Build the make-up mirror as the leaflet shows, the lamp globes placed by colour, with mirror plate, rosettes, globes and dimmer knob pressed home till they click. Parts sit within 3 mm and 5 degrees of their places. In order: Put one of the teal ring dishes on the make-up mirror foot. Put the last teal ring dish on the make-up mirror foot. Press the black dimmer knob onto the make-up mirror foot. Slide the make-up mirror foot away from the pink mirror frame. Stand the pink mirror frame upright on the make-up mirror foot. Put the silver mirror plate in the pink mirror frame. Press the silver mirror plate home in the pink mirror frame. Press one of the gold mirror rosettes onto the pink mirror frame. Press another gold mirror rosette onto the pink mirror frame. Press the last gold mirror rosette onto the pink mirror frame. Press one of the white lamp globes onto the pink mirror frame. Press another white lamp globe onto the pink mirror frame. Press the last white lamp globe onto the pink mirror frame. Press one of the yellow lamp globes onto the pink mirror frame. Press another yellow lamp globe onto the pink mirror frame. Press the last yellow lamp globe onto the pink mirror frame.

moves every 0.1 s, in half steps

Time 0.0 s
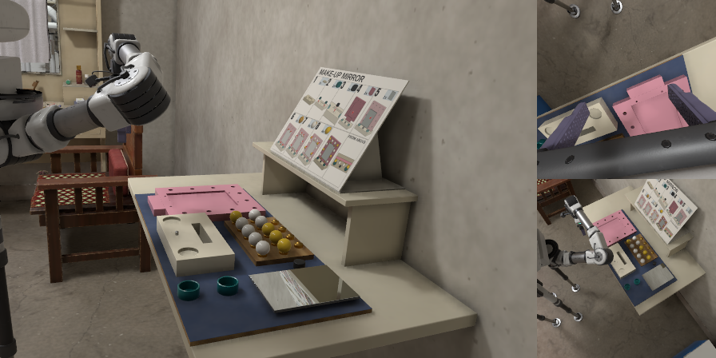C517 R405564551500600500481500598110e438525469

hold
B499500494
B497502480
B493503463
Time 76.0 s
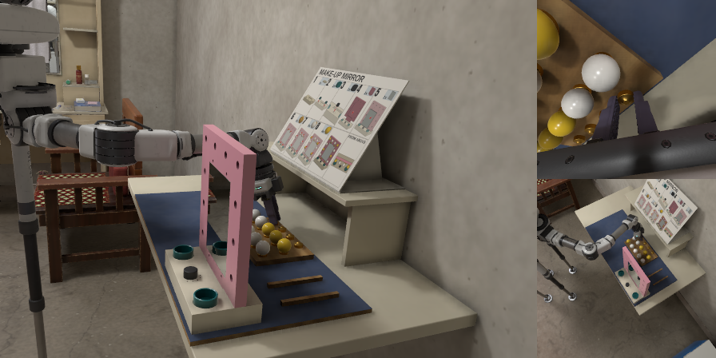C517 R511615545533594491527500596022e418556498

R503480500502500496500
R503460500507498490500
R500446503518498474500
R494442502528498457500e437516422
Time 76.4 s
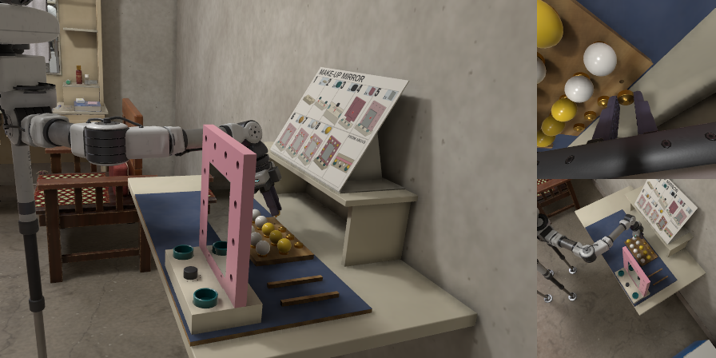C517 R511606545546589499525488596021e414555494

R483446500534498449500e419540408
R470448497539498448500
R459446486542500453500
R448446467541504462500
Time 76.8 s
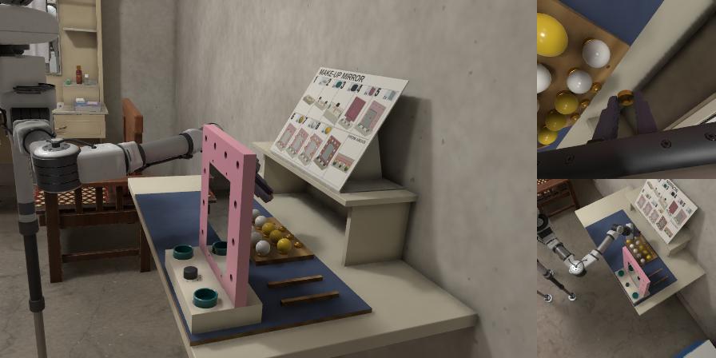C517 R504594543573565521515455588021e395565476

R438442444542512473500
R429440426545516484500
R428442414545516494500e384552465
R430446410544516499500e388542474
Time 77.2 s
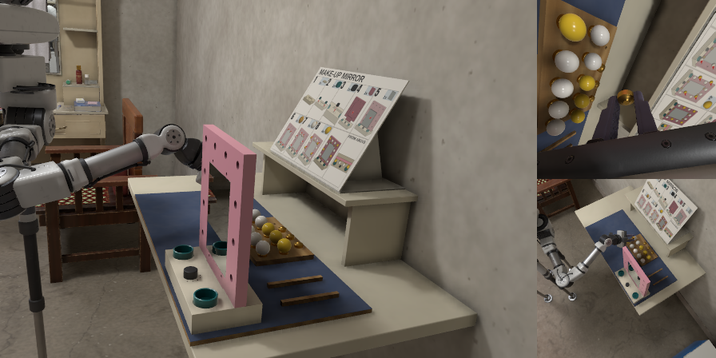C517 R491583530582549529517431570021e370577465

R432450409542518503500
R430452407542518506500
R432450409542516509500
R432450409540516510500
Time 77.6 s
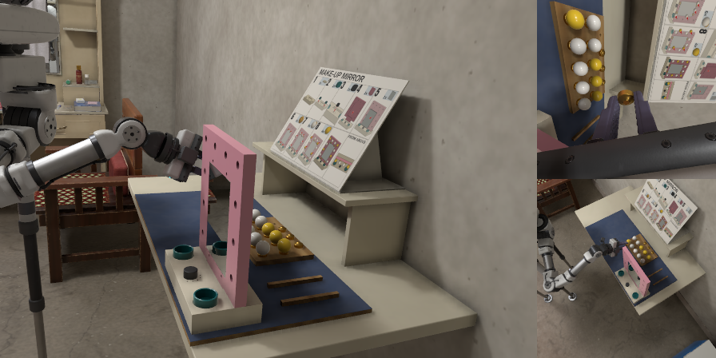C517 R474571509585541532527412540021e348582463

R432454406541516512500
R434458402544518512500
R436464398548518514500
R439470396552520516500
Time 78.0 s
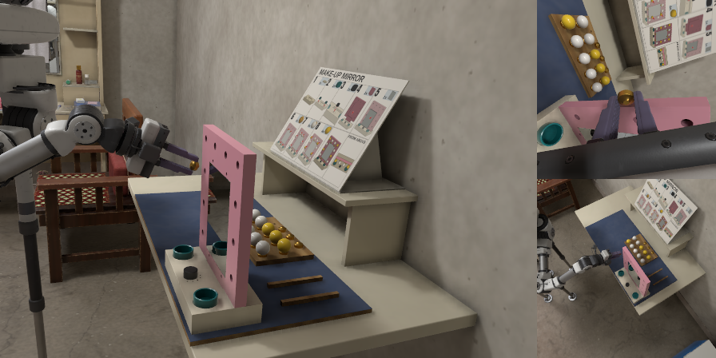C517 R460562488586538534538408505021e333585464

R448480391556522518500
R460492390560522520500
R475516394561522522500
R490540400561524522500
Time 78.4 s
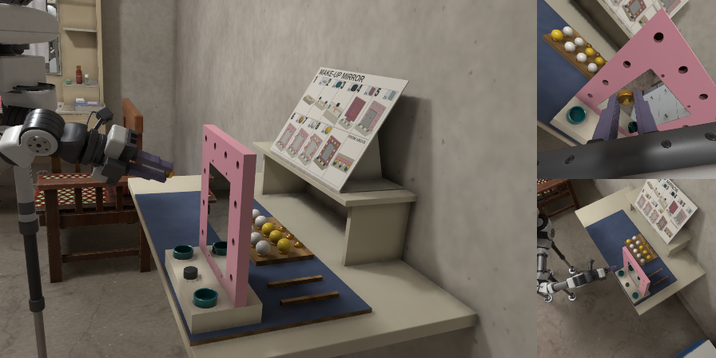C517 R453562465587535536548422459021e327587465

R511566414560524523500
R529586428558524524500
R542598443554522522500
R551602452551522522500
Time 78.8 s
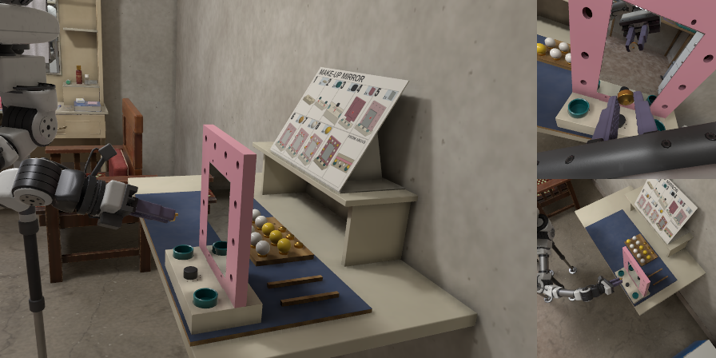C517 R459581451587534536549455425021e331592466

R559604458548520521500
R561602464547520522500
R561588474542518519500
R556570485536516515500
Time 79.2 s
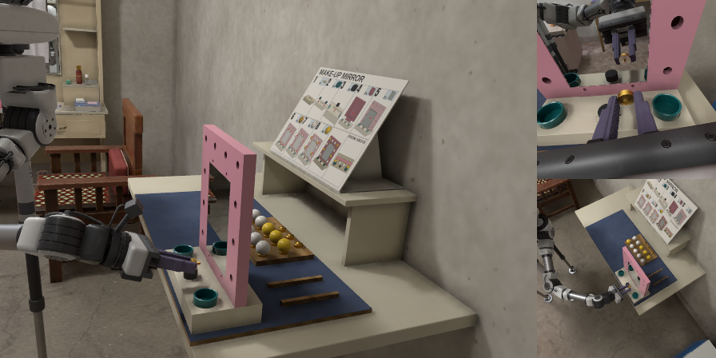C517 R470599444587534536543487411021e342596467

R548544497523512510500
R536524505512506506500
R521508504
hold
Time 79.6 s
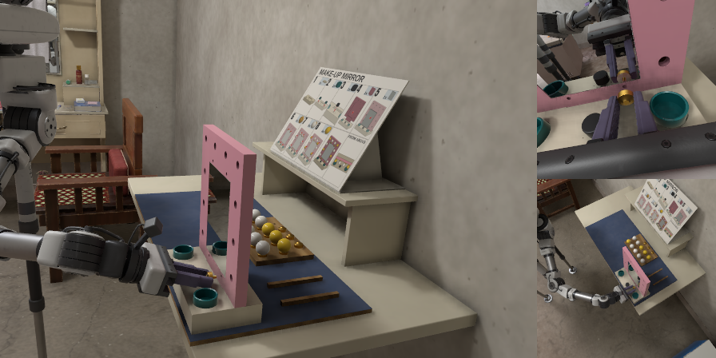C517 R478605444587534536538500408021e349597468

R500500500
R498500501500500500500
R501500502
R508500504
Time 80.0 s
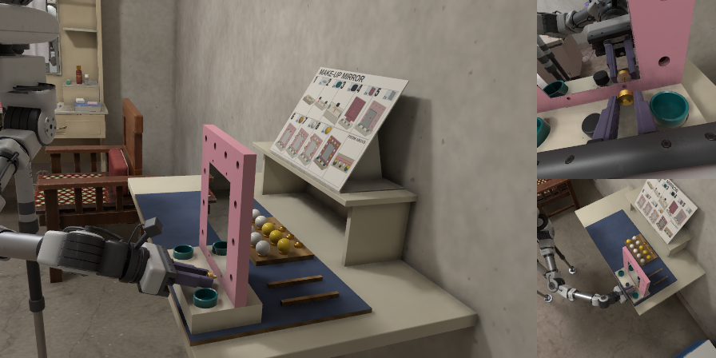C517 R478605444587534536538500408021e349597468

R513498508
R513500508
R512500506
R514500505
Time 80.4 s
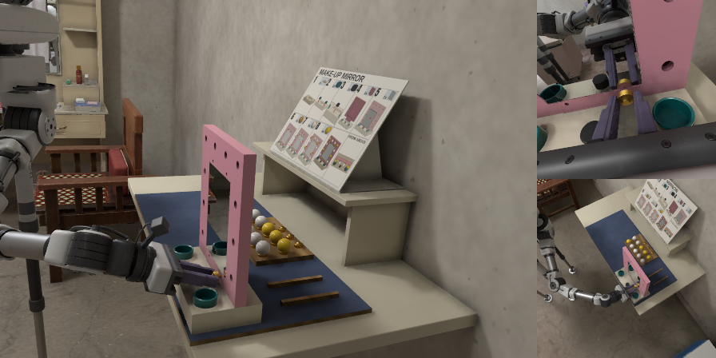C517 R481605446587534536538500408021e350596468

R514498505
R510498503
hold
hold
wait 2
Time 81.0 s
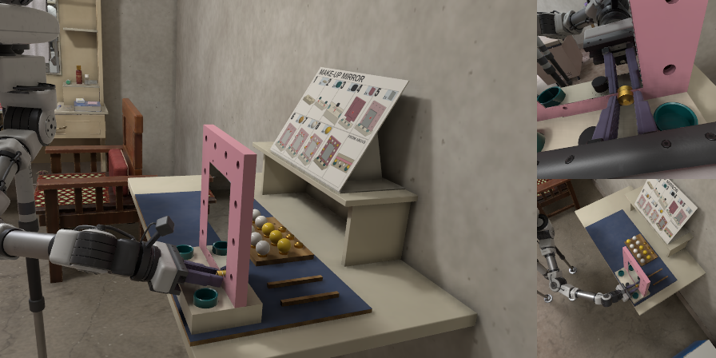C517 R482605446587534536538500408021e352596468

R500498500
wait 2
R500498500502502499515
R500498500500502500507
R500498500500500500500
hold
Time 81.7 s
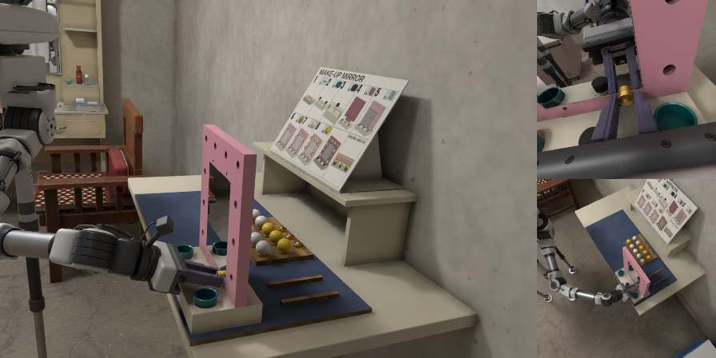C517 R482605446587534536538500407029e352596468

hold
hold
R489494496499500498500
R473484490496498498500
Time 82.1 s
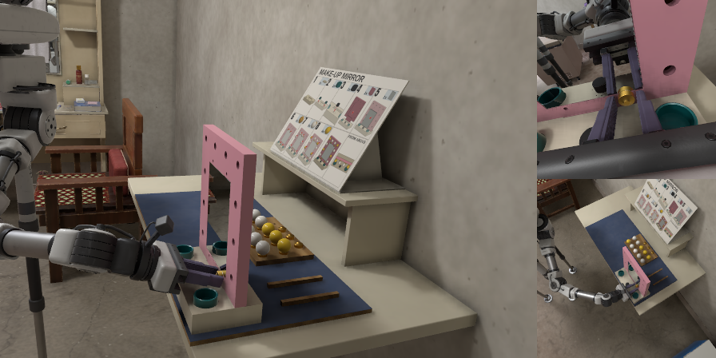C517 R481605446587534536538500408028e351596468

R460460490488496494500
R460430500478492491500
R467404510473490490500
R479388518472488489500
